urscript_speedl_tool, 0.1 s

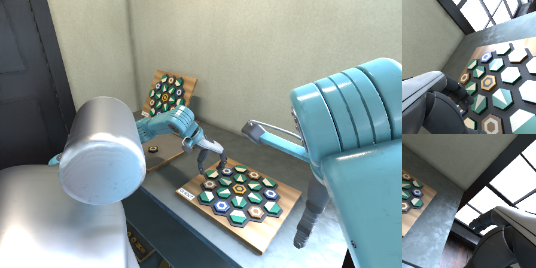R 191 254 222, 0 100 0, 83 0 56, 96, tips 15 -12 123, 21 106 124, 4 106 125. L 48 452 601, 0 100 0, -95 0 -31, 47, tips 15 -16 124, 21 -77 125, 4 -78 126. Base. Camera 550, 1 46 89, 100 -3 0

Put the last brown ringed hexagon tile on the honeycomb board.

speedl(in_tool([0.000, 0.000, 0.000, 0.00, 0.00, 0.00]), a=5) # right
rq_move(0) # right
set_thumb([0.000, 0.000, 0.000]) # right
set_index([0.000, 0.000, 0.000]) # right
set_middle([0.000, 0.000, 0.000]) # right
speedl(in_tool([0.000, 0.000, 0.000, 0.00, 0.00, 0.00]), a=5) # left
rq_move(132) # left
set_thumb([0.000, 0.000, 0.000]) # left
set_index([0.000, 0.000, 0.000]) # left
set_middle([0.000, 0.000, 0.000]) # left
set_base([0.000, 0.000, 0.00])
